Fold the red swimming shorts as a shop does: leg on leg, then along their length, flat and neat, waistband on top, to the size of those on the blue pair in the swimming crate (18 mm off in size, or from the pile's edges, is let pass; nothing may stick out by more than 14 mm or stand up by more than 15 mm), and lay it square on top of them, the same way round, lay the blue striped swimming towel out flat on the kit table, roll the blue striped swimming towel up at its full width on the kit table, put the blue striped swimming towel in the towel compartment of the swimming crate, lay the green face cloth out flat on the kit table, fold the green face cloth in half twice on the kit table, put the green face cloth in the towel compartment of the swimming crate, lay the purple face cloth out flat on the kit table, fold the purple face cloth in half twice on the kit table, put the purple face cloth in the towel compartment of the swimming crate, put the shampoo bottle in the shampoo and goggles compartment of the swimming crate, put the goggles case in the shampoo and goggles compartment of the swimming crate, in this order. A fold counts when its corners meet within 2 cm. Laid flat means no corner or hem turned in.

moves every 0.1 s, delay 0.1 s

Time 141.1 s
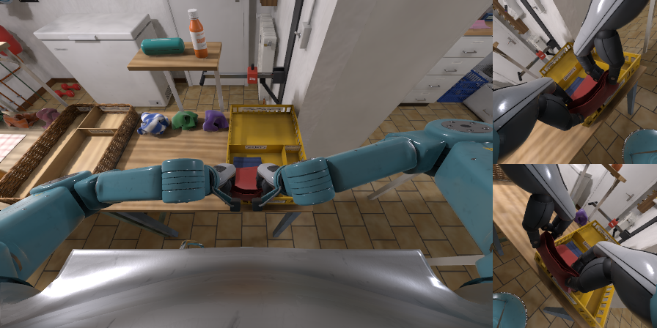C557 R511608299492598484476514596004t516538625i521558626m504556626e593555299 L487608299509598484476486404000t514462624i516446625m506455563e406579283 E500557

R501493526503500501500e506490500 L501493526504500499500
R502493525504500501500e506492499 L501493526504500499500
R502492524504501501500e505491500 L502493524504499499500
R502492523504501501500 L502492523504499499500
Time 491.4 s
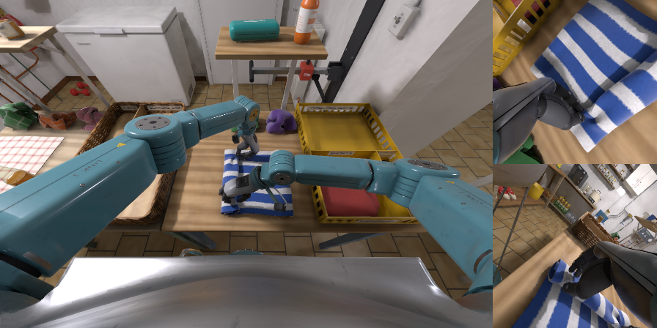C557 R488628301490600500400490500024t515528625i521567626m504567625e586573291 L491634351443582500418443500001t516461624i522443625m505447624e456557302 E500557

R476501501500500487500t500495500i500504500m500504500
R478501501500500489500
R486500501500500493500i500503500 L500500500
hold
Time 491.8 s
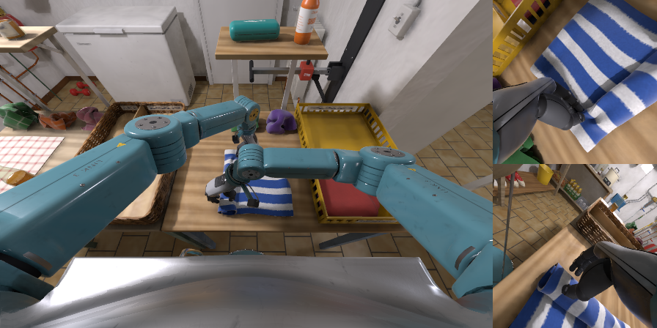C557 R479628301510600500400510500032t515523624i521570626m504571625e569572297 L491634351443582500418443500001t516461624i522443625m505447624e456557302 E500557

R500500500
hold
hold
R498503500500500498500i500499500 L500499500500499494500
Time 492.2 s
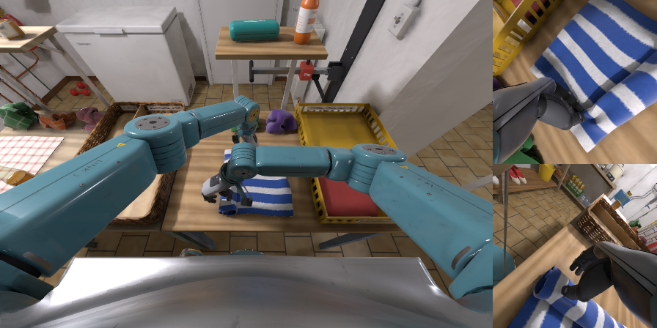C557 R477628302512599500401512500034t515522624i521572626m504571625e567571298 L492634351443582500418443500001t516461624i522443625m505447624e456557302 E500557

R496505501500501496500t501502500 L500498500500499488500t500488496i499509497m500501500
R494506501500502495500t500501500m500499500 L499498500500500485500t499500499i499500499m500495501
R494506501500502495500t500501500i500499500 L499497499500501484500t499504500i499499499
R496507501500501496500 L498493498500500484500t499511501i500493500m500490501e465502501
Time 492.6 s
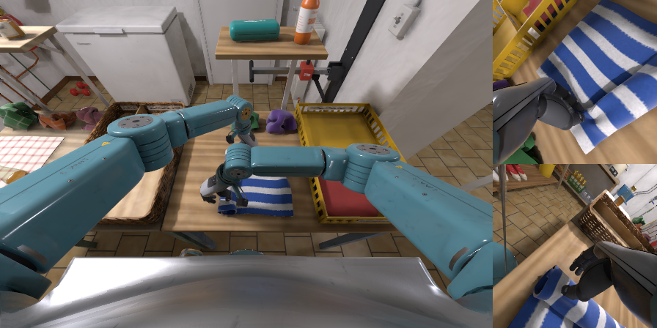C557 R476630302518598499402518502033t515523624i521571626m504571625e562571298 L492633350457590500410457500003t516461623i521442625m504444625e443559304 E500557

R498508501500500497500 L495489498500500484500t499507501i500496500m500496500e464502500
R498509500500500497500 L493487499500500484500t500509500i500493500m500493500e465502497
R499509500500500497500 L491488498499500484500t500502500i500498500m500498500e466505494
R499506500500500497500 L486491498499500484500t500504500i500495500m500495500
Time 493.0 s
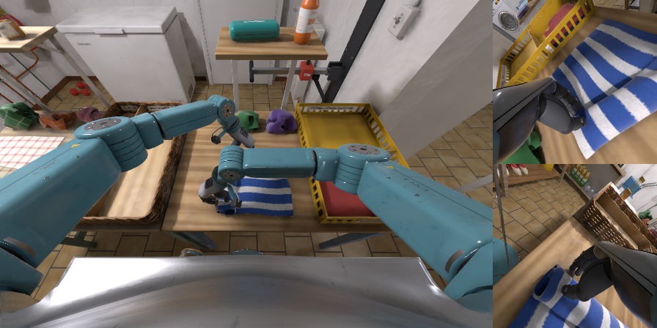C557 R475633302522598499402522502032t515523624i521570626m504571625e559572298 L491630350477597500403477500018t515470624i521437625m504437625e431559303 E500557

R499503500500500497500 L480497498499500483500i500497500
R499501501500500497500 L476501498500500483500t500504500i500496500m500496500
R499501500500500498500t500499500i500501500 L475502498500500484500i500498500
R499501500500500498500 L475502498500500485500t500504500i500497500m500496500
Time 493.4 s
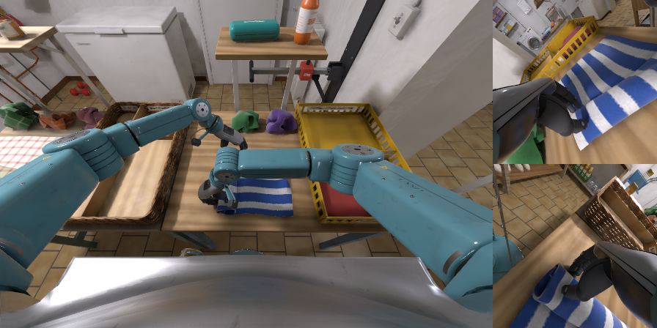C557 R475635302526596499404526502032t515523624i521570626m504571625e556572298 L485627349501600500400501500026t515474624i521432625m504432625e417564298 E500557

R500501500500500497500 L476502498500500487500
L485501498500500493500i500498500
L495500499
L500500500500500500500
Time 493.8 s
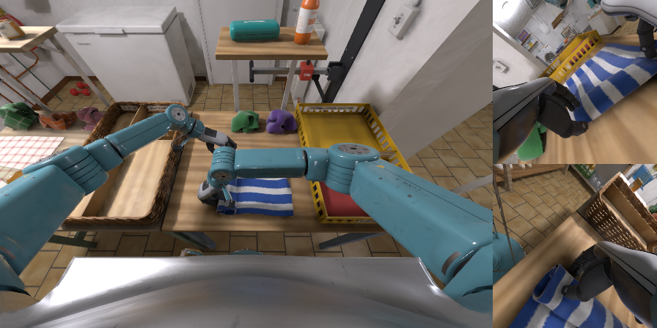C557 R475635302530596499404530502033t515523624i521571625m504571625e555571298 L476628348518598501402518500033t515477624i521429625m504428625e409569292 E500557

Rt501500500
R500500500500500499500t501499500i500501500m500502500 L500501501500500499500t500503500i500497500m500497500
R500499500500500495500t501498500i500502500 L502501500500500497500t500504500
R500497500500500490500t500497500i500503500m500503500 L504502500500500494500t500503500
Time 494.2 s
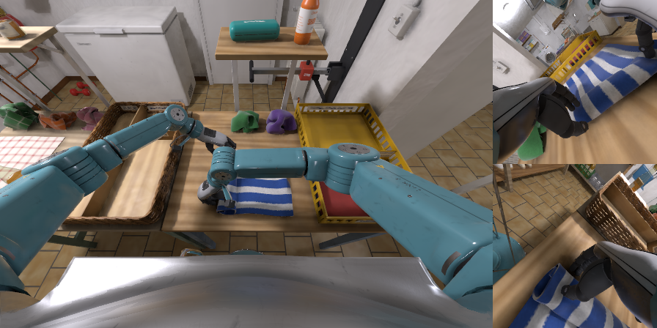C557 R475635302530595499405530502033t515522624i521571625m504571625e554571298 L476628348519598501402519500035t515478624i521428625m504428625e409569292 E500557

R500495500500500487500t500497500i500503500 L504503500500500493500t500506500i500495500m500495500
R500495500500499487500m500502500e477498498 L504504500499500493500t500503500i500497500m500498500
R500494500500499487500t500497500i500503500m500503500e477499496 L505504500500500493500t500507500i500493500m500493500
R501494500500500489500i500502500e481496498 L506505499500500493500t500502500i500498500m500498500
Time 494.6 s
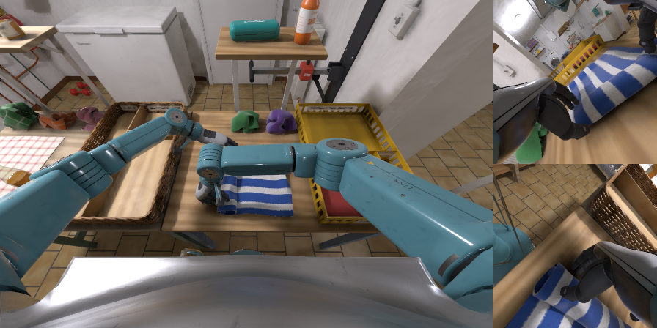C557 R476633302545589499411545502040t515519624i521574625m504574625e546569299 L478629348528596500404528499045t515483624i521423625m504423625e411572290 E500557

R503496501500500499500t500495500i500505500m500505500e501497501 L507504500500500498500t500507500i500493500m500493500
R508499500500500509500t500498500i500502500m500502500e524504503 L507504500500500503500t501502500i500498500m500498500
R512500500500500514500t500493500i500506500m500506500 L508503500500500506500t501507500i500493500m500494500
R512501500500500514500t500498500i500502500m500502500 L508504500500500506500t500502500i500499500m500499500
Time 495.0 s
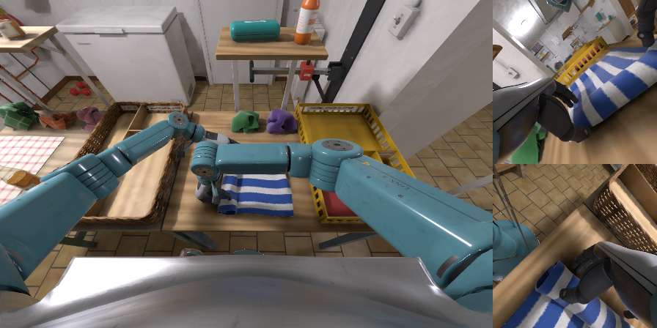C557 R477632302548588499412548501048t515516624i521578625m504578625e546569299 L481631348531595500405531500057t515489624i521417625m504417625e413573290 E500557

R512501499500499514500t500493500i500507500m500507500 L507503501501500505500t500507500i500494500m500494500
R513502499500499514500t500498500i500502500m500502500 L507504500500500505500t500502500i500499500m500498500
R511504500500500515500t500493500i500506500m500506500 L506504500500500508500t500507500i500493500m500493500
R506506500500500517500t500498500i500502500m500502500 L505506500500500512500t500502500i500498500m500498500
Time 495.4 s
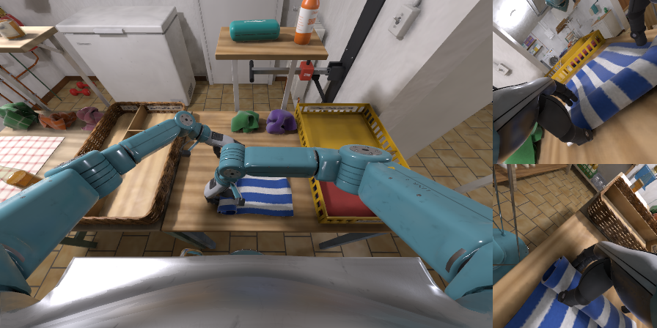C557 R482632302528596500404528501059t515510625i521584626m504584625e562572298 L484632348524597500403524500066t515494624i521412625m504412625e415572292 E500557

R504507500500500517500t500493500i500507500m500507500 L504506500500500514500t500505500i500495500m500495500e507487511
R503507500500500516500t500498500i500502500m500502500 L503505500500500513500t500499500i500501500m500501500
R501504500500500510500 L500503500500500508500t500499500i500501500m500501500
R498501500t500503500i500498500m500497500 L497501500t500497500i500502500m500503500
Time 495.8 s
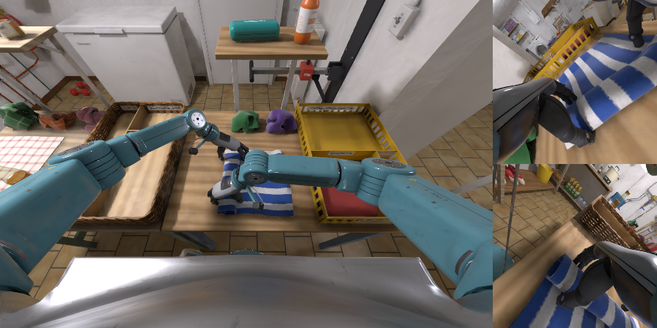C557 R483635302505600500400505501070t515505625i521589626m504589625e575577292 L485635348506600500400506500074t515498624i521408626m504408625e418568296 E500557

R496500500t500501500i500501500m501500500 L495500500m500501500
R496500500t500509500i500495500m500497500 L495500500t500490500i500506500m500503500
R496500500t500501500i500499500 L495500500t500498500i500502500
R496500500t500504500i500494500m500495500 L495500500t500496500i500506500m500507500
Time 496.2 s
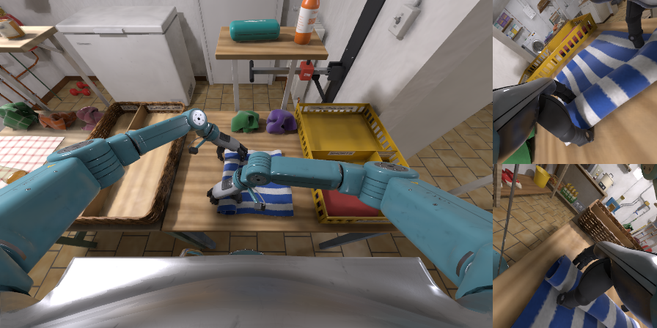C557 R482635302502600500400502501065t515508625i521588626m504587625e575578291 L483635348503600500400503499067t515494624i521412626m504411625e418567296 E500557

R496500500500501499500t500503500m500495500 L495500500500500499500t500496500m500505500
R496500500t500506500i500494500m500493500 L496500500t500493500i500507500m500507500
R496500500t500504500i500495500 L496500500500500499500t500496500m500505500
R496500500t500503500i500495500m500495500 L496500500t500496500i500505500m500505500
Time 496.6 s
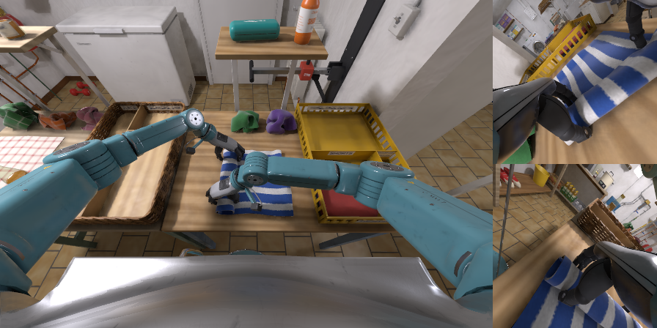C557 R480635302502600500400502501054t515513625i521582626m504581625e573578292 L481635348504600500400504499055t515488624i521418626m504418625e416568296 E500557

Rt500503500i500495500m500496500 L497500500t500497500i500505500m500505500
Rt500504500 Lt500496500m500504500
Rt500507499i500494499m500497499 Lt500494499i500505499
Rt502522495i499485497m500492498 Lt501479496i500514497m500507498
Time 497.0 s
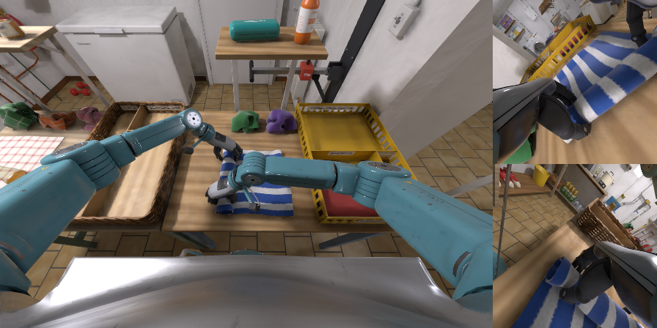C557 R479635302502600500400502501044t515516625i521576626m504576625e572578292 L480635348505600500400505499044t515483624i521424626m504424625e415568295 E500557

Rt503530491i499479495m500488497 Lt503468490i499522494m500512496
Rt501518495i500487497m500492498 Lt502478494i499515497m500509498
Rt500504500i500496500m500495500 Lt500494499i500505500m500506500
Rt499498502i500499501 Lt499503502i500501501m500502501
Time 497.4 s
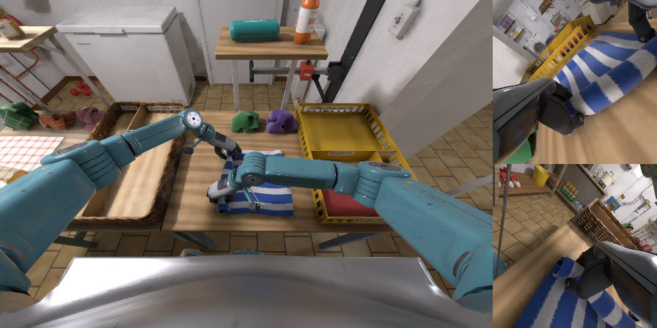C557 R479635302502600500400502501011t517537620i520561623m504566623e572578292 L480635348505600500400505500009t517461619i520439622m504434622e415568295 E500557

Rt499497501m500499501 Lt499503502i500501501m500502501
Rt499498501i500499500m500498501 Lt499504502i500500501
Rt499497501 L500501500t499504502m500501501
Rt499497502i500501501m500499501 Li500500501
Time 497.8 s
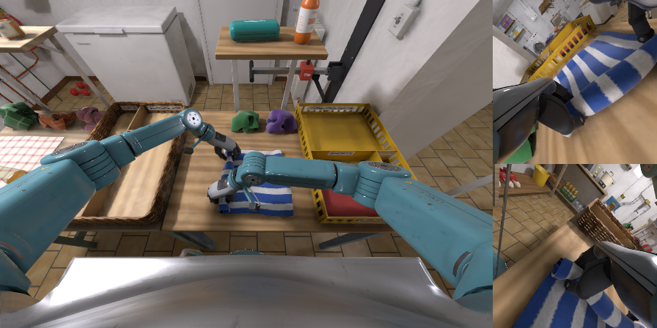C557 R479635302502600500400502501015t516533622i521562624m504564625e572578292 L480635348504600500400504499013t516466623i521439624m504436624e415568295 E500557

Lt499502501
Rm500499500 Lm500501500
Ri500498500m500498500
R501500500i500499500m500499500 L501500500i500499500
R504500500t500494500i501505500m500506500 L504500500t500506501i501493501m500494501
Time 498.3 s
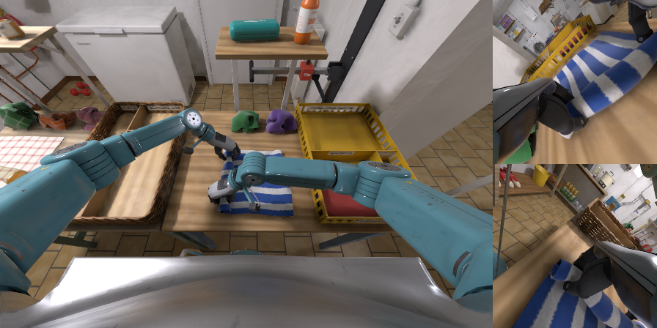C557 R479635302502600500400502501017t515530624i521562625m504563625e572578292 L480635348504600500400504499016t515469624i521439625m504437625e415568295 E500557

R507500500500500499500t500497500i501504500m500503500 L508500500t500503500i500495500m500496500
R509500500t500492500i500509500m500509500 L509500500t500509500i500490500m500491500
R507498500500499498500t500489500i500513500m500512500 L508499500500500498500t500514500i500487500m500488500
R502496500500499492500t500484500i500517500m500516500 L503496500500500492500t500520499i500483500m500484500
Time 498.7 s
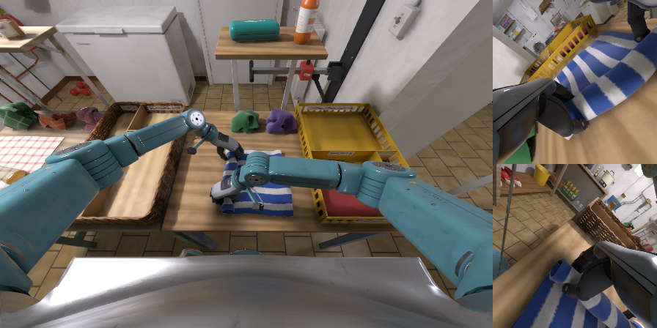C557 R482635302503600500400503501031t515524624i521569625m504570625e574578292 L483635348505600500400505499031t515476624i521430625m504430625e417568296 E500557

R498494500500500487500t500499500i500501500m500501500 L498494500500500486500t500502500i500499500m500499500
R496493501500500485500t500499500i500501500m500501500 L494494500500500484500t501500500i500499500m500499500
R496493500500500484500t500498500i500501500m500502500 L495494500500500484500t500503500i500496500m500495500
R496493500500500484500t500490500i500510500m500510500 L496493500500500484500t500511500i500487500m500487500
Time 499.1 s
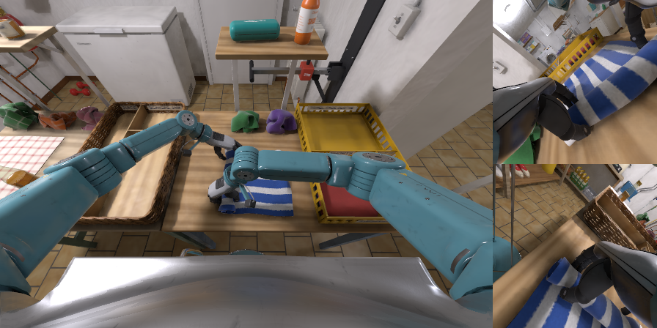C557 R482632302521598500402521501046t515517624i521577625m504578625e568575295 L483632348524597500403524500048t515485624i521422626m504422625e415571293 E500557

R494493500500500486500t500497500i500502500m500502500 L495493500500500485500t500502500i500498500m500497500
R490495500500500490500t500499500i500501500m500501500 L490495500500500489500i500502500
R487497500500501493500t500506500i500496500m500495500 L486498500500500492500t500494500i500503500
R486497501500501493500t500506500i500495500m500495500 L484498500500500492500t500491500i500505500m500507500
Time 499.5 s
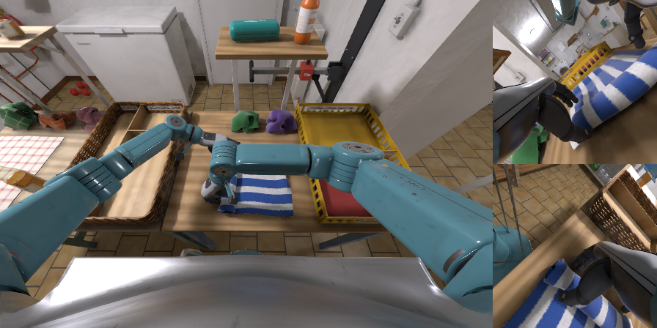C557 R479630302539592500408539501056t515512624i521582625m504582626e556571299 L480630348542591500409542500057t516489624i521417626m504417625e414575289 E500557

R487498500500501494500i500495500m500495500 L486499500500500492500t500490500i500510500m500511500
R492499499500500496500t500504500i500495500m500495500 L492499500500500495500t500494500i500505500m500502500
Rt500504500i500495500m500495500 Lt500502500m500501500
Rt500504500i500496500 Lt500498500i500503500m500503500
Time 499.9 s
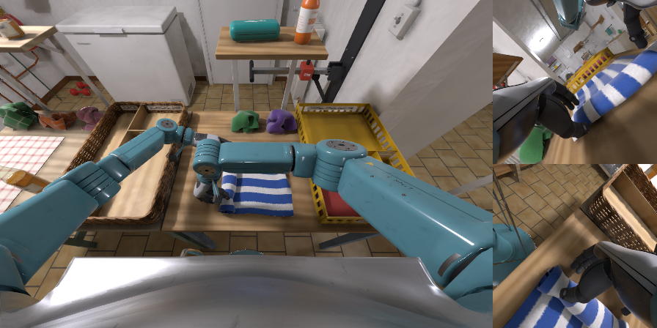C557 R476629302545589499411545502043t515518625i521576626m504576626e547569299 L476629348550587501413550500041t516480624i521424626m504423625e413577287 E500557

Rt500506499i500496499m500497499 Lt500488498i500511498m500506499
Rt500501500i500499500m500499500 Lt499500500i500502500m500501500
R500499501500500502500t500502500i500496500m500496500 L500499500500500501500t500498500i500504500m500504500
R500497504500500507500i500499500m500499500 L499497497500500506500t500500501m500504501
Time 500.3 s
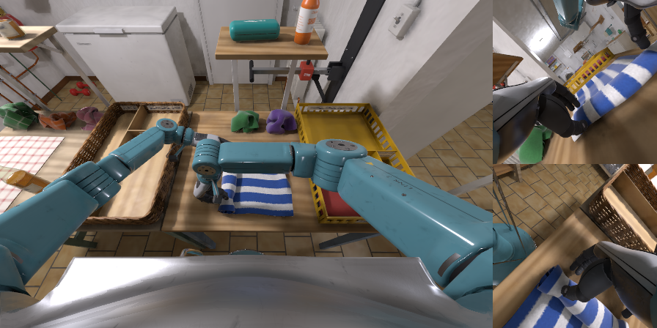C557 R476629302545589499411545502035t515522624i521572625m504573625e546569299 L476629348550587500413550500033t515477624i521429625m504427625e413577287 E500557

R500495505500499511500t501512498i500493499m500496499 L498496494500500512500t500497500i500505500e482489499
R500495505500499513500t500502500i500497500m500497500 L498496494500500514500t500496500i500504500m500505500e482485501
R500496504500499513500t500503500i500496500m500496500 L498496495500500513500t500495500i500505500m500506500
R500496504500499513500t499501501i500497501m500496501e522503499 L499496495500500513500i500503500
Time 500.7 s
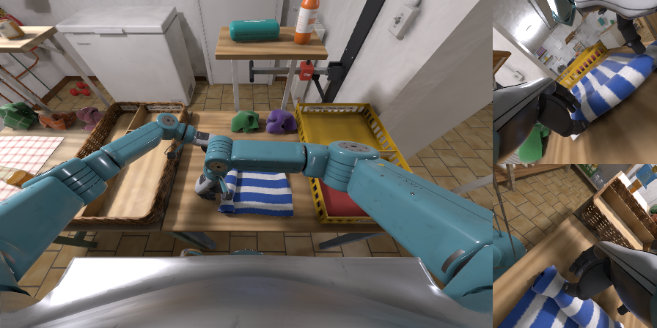C557 R475627304531595500405531501025t516528624i521567625m504568625e553570299 L475628346535594500406535500025t515474624i521434625m504433626e407573287 E500557

R501497504500499513500m500496500 L500498496500500514500t500497499i500503499m500502499
R503502503500499514500t500506499i500496499m500498499 L502501497500500514500t501490497i500507498m500504498
R504506501500500514500t501500500i500499500m500499500 L504505498500500514500t500499500i501500500m499500500
R504507501500500515500t500501500m500499500 L505507499500500515500t500497500i500501500m500502500
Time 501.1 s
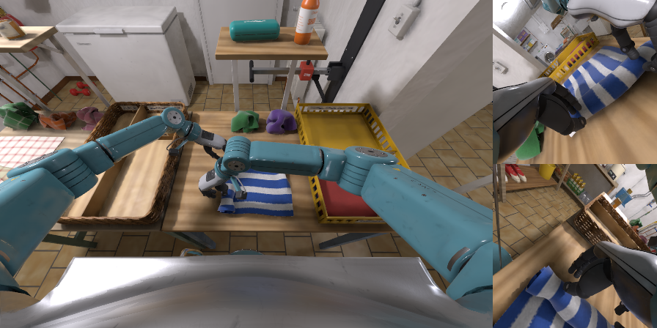C557 R475628306511599500401511499018t515531624i521563625m504564625e563573297 L474628344515599500401515500012t516467623i521440624m504438624e405568290 E500557

R506507501500500513500t500499500 L505506499500500513500t500493498i500505499m500503499
R510505500500500507500 L509503499500500507500t499502501i500498501m500499501
R513502500 L513500500m500498501
R514500500 L515500500m500497501
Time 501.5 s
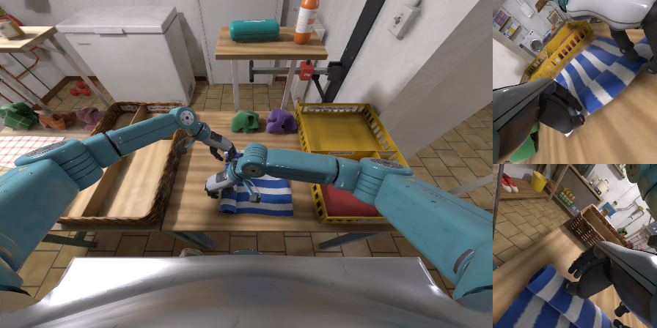C557 R477630306497600500400497500018t515530624i521564626m504564625e572577293 L477630344500600500400500499011t515465623i521440625m504438625e408565294 E500557

R514500500 L515500500
R514501500 L515500500
R515501500 L514500500
R515500500 L514500500
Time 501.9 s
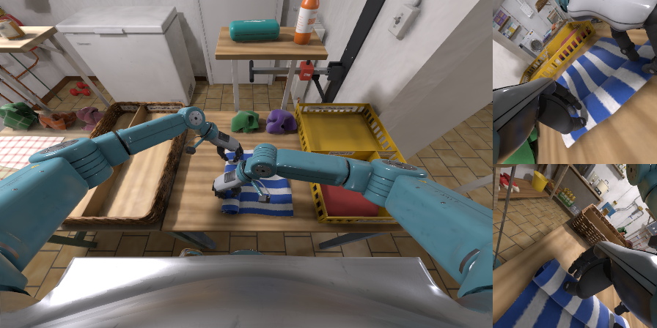C557 R484630306497600500400497500018t515530624i521564626m504564625e578577292 L483630344500600500400500499017t515469624i521437626m504436625e413566295 E500557

R515500500 L515500500
R514500500 L515500500
R512500500 L513500500e509497505
R507501500 L507500500
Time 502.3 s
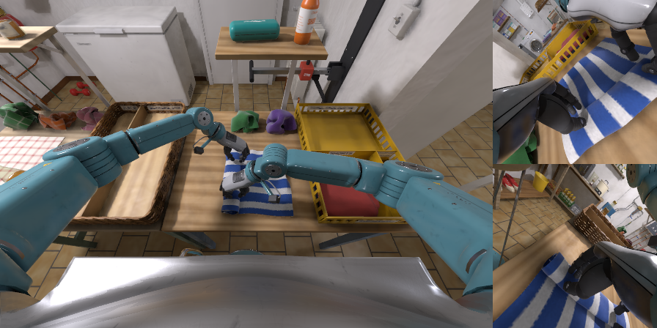C557 R490630306497600500400497500018t515530624i521564626m504563625e585576290 L490630344500600500400500500017t515469624i521437626m504436625e418566297 E500557

hold
R500500500
hold
hold
R499496500t500498500i500501499m500502500 L499496500
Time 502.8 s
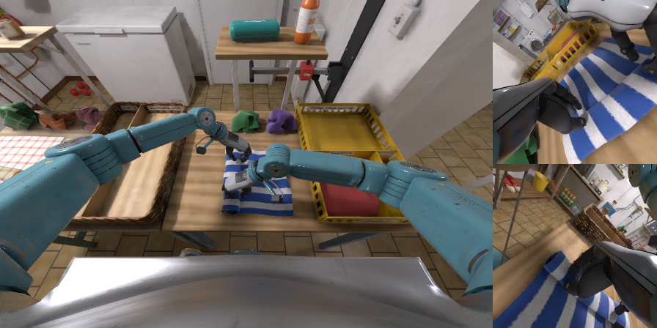C557 R491630306497600500400497500018t515530624i521564626m504563625e585575290 L491630344501600500400501499017t515469624i521437626m504436625e418565298 E500557

R496493500500500499500t500497500i500503499m500503500 L495493500t501502500i500498500m500498500
R485496499500500494500t500495500i500505500m500505500 L484495501500500494500t501506500i500495500m500495500
R474501498500500488500i500504500m500503500 L474500502500500488500t500502500i500498500m500499500
R468503498500500485500t500494500i500506500m500506500 L467504503500500486500t500506500i500494500m500495500
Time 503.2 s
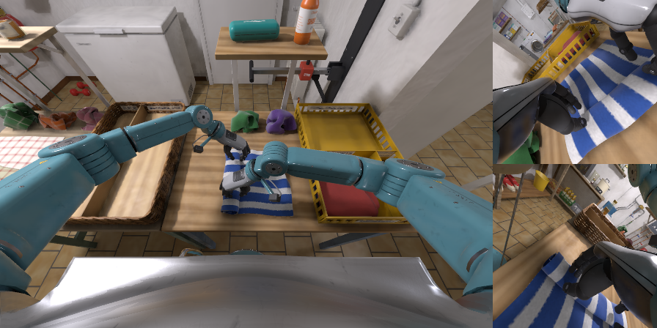C557 R488628306500600500400500500024t515527624i521566625m504566625e581575292 L488628344504600500400504500021t515471624i521435626m504434625e414565296 E500557

R470503498500500486500t500497500i500503500m500503500 L468505503500500487500t500506500i500494500m500495500
R482507498500500489500t500497500i500503500m500504500 L481508502500500490500t500505500
R493511500500500491500t500498500i500502500 L493511500500500492500t500501500i500499500m500499500
R498514500500500492500 L499513500500500493500t500501500i500499500m500498500
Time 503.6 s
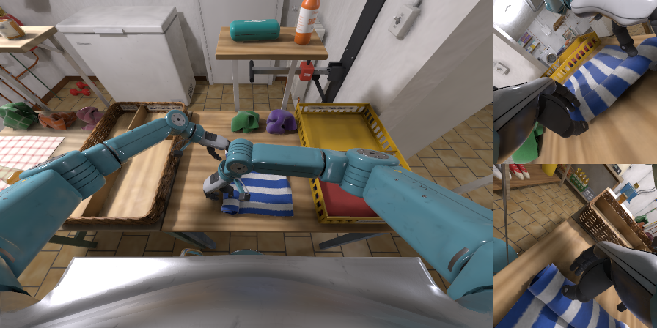C557 R478630305520598500402520499034t515523624i521571625m504571625e563573297 L477630345522598501402522499034t515478624i521428626m504429625e408571290 E500557

R499513500501500493500 L499513500499500494500t500501500
R499508500501500495500 L499509500500500496500
Lt500501500
L500501500500500500500
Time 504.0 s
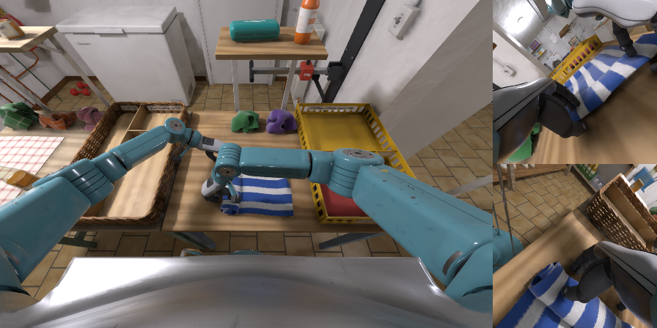C557 R478635305530595500405530500036t515521624i521573625m504573625e557573297 L477635345531595500405531500036t515478624i521428626m504427625e410575288 E500557

Rt500499500 Lt500501500
Rt500499501i500500501
R501501500500500499500t500502500i500499500m500498500 L501501500500500499500t500498500i500504500m500503500
R503501500500500494500t500504500i500496500m500495500 L502502500500500494500t500496500i500506500m500505500
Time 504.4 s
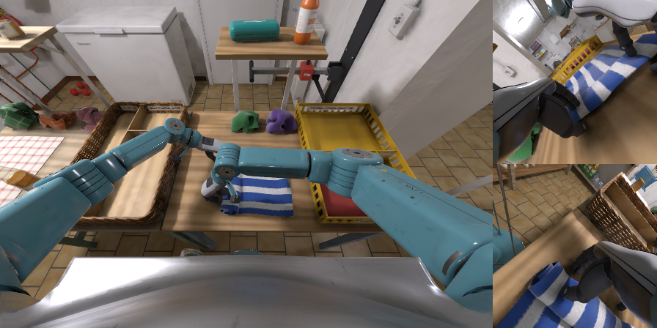C557 R478635305530595500405530500037t515521624i521573625m504573625e556573297 L477635345531595500405531500036t515478624i521427626m504427625e410575288 E500557

R505502500500500489500t500505500i500495500 L504502500500500489500i500506500m500505500
R504502500500500490500m500495500 L504502499500500491500t500496500i500506500m500505500
R503501500500500494500t500503500i500496500m500495500 L504501500t500497500i500506500m500505500
R503501500500500497500t500503500i500496500m500495500 L504500500500500500500t500497500m500505500
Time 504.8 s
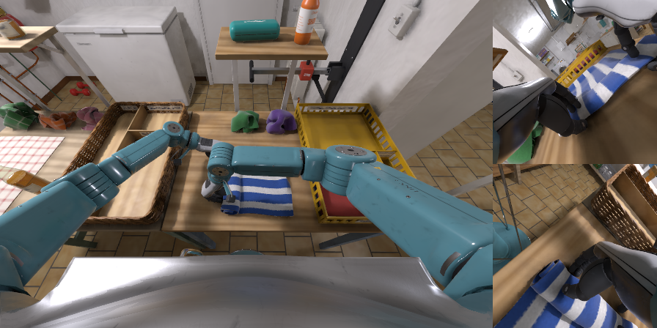C557 R479635305540591500409540500027t515526624i521567625m504568625e552572298 L478635345541591501409541499025t515473624i521434626m504433625e412578287 E500557

R502500501500500498500t500504500i500496500m500495500 L504499500500500502500t500497500i500505499m500505500
R502498501500500503500i500496500m500496500 L503498500500500506500t500497500m500504500
R503497500500500509500t500504500i500496500m500496500e519501501 L503497500500500510500t500496500i500503500m500504500
R504497500500500512500t500505500i500496500 L504496500500500512500t500496500
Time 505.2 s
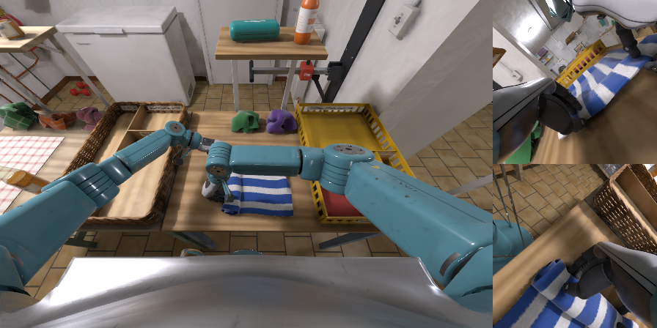C557 R480635305542591500409542500019t515529624i521563625m504562625e553571298 L479634345537593500407537500016t515470624i522440625m504439625e412577287 E500557

R504497500500500511500t500505500 L504497500500500512500t500496500e497486509
R502498500500500507500t500503499 L502499500500500507500t500497499i499503499m500502499e498490507
Rt501510497i500493498m500495499 Lt500490497i499507497m500504498
R500500500t502517494i499489496m500493497 Lt501485495i499511496m500506498
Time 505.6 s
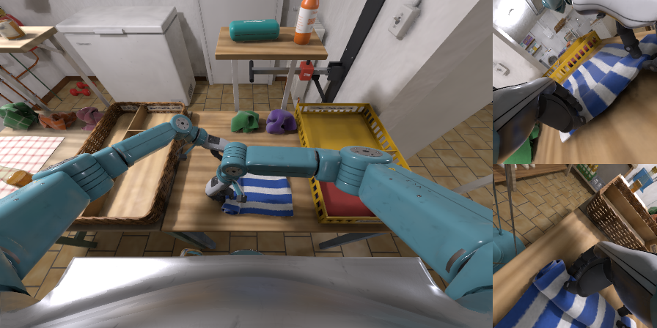C557 R481634305528596500404528500013t515532625i521560626m504560625e561573297 L480633345523597501403523500009t516466624i521442625m504442625e410572290 E500557

Rt502518494i499488496m500493497 L500499500500500500500t501486495m500506498
Lt501490496i500507498
L500500500t501492497
Li500507497
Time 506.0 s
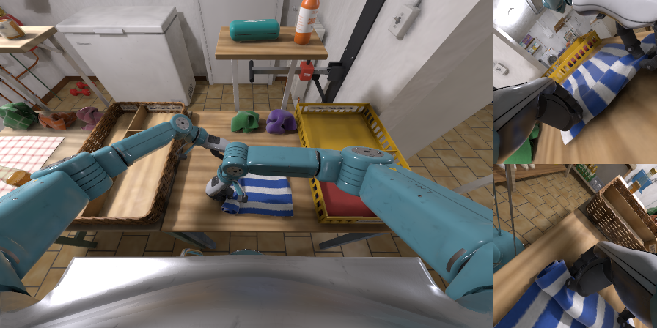C557 R481634305528596500404528500003t515538623i521557625m504556624e561573297 L480633345523597500403523500000t515456621i521448624m504448623e410572290 E500557

Ri500490496 Lt502492497i499508497m500502500
Rt502514495m501495499
Lt502491497
Ri499490496 Li499508497m501502499
Rt502514495m500495498 Li499509497
Lt502491496m500503499
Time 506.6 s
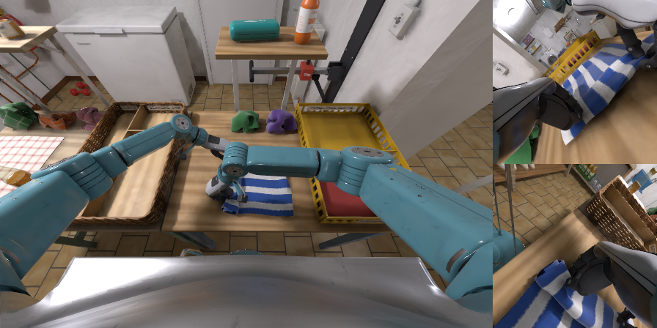C557 R481634305528596500404528500001t515539623i521555624m505555624e561573297 L480633345523597500403523500000t515456622i520448624m505449623e410572290 E500557

Ri499490496 L501500500t502490496
hold
Li500510496
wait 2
Lt503489496
R501499500500500502500 L500498500500500501500t502491497i499508497
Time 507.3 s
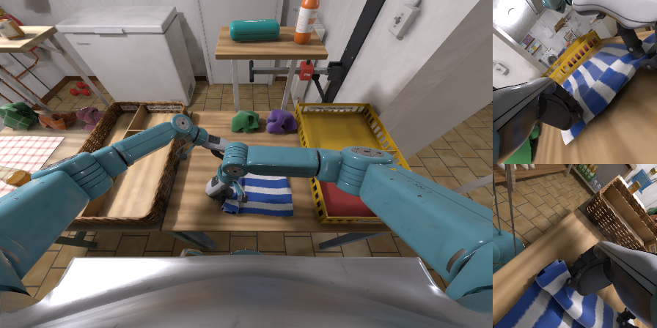C557 R481634305528596500404528500001t515539623i521555624m504555624e561573297 L480633345523597500403523500000t514456622i521449624m504450623e410572290 E500557

R502495500500500506500 L499495500500500503500t502498500i500502499m500498501
R504493500500500509500 L498493500500500504500t501508502i500493500m500491502
R505493500500500510500 L498492500500500503500t501511502i500490501m500489502
R505494500500500510500 L496494500500500499500t500509502i500492501m500492501
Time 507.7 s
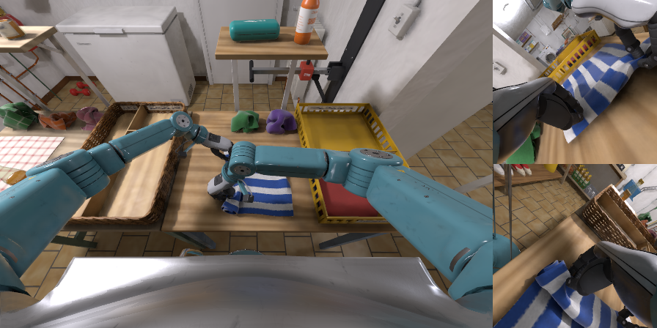C557 R482632305519598500402519499001t515539623i521555624m504554624e566573297 L480631345519598500402519499000t515460623i521445625m504445625e409570291 E500557

R505494500499500509500 L491497500500500492500t500510501i500491501m500491501
R505495500499500509500 L491502500500500488500t500505500i500496500m500496500
R505495500500501509500 L494506500500500487500t500508500i500492500m500492500
R505495500500501510500 L498508500500500488500t500503500i500498500m500498500
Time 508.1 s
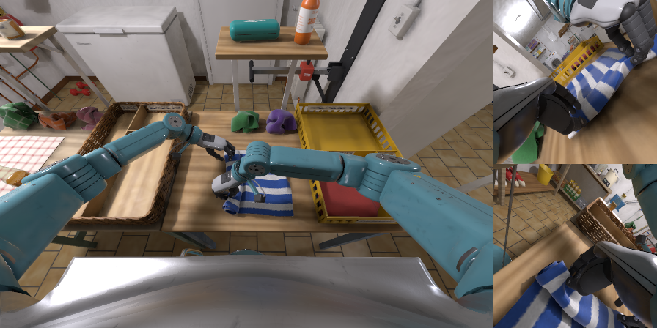C557 R483629305505600500400505499000t515540623i521556625m504554624e574575294 L477630345530595501405530500020t515470624i521436626m504435626e407572289 E500557

R505495500500500510500 L499509499500500488500t500507500i500493500m500494500
R504497500500500507500 L499508500500500491500t500511500i500490500m500490500
R503499500500500503500 L499504500500500495500t500512500i500489500m500489500
Lt500508500
